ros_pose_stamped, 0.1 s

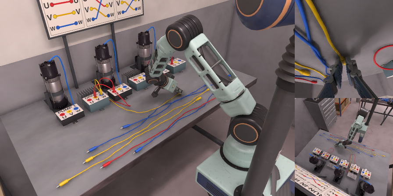R 527 -201 22, 6 -74 -67, 100 8 0, 11. Base. Camera -204 596 715, 65 -51 -56, -63 -77 -4
pose: {position: {x: 0.5270, y: -0.2011, z: 0.0223}, orientation: {x: 0.619, y: 0.671, z: -0.276, w: 0.301}}
gripper: {position: 0.0109}
base: {forward: 0.0000, left: 0.0000, turn_left: 0.000}

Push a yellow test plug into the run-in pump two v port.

pose: {position: {x: 0.5288, y: -0.2000, z: 0.0194}, orientation: {x: 0.617, y: 0.673, z: -0.273, w: 0.301}}
gripper: {position: 0.0000}
base: {forward: 0.0000, left: 0.0002, turn_left: 0.000}
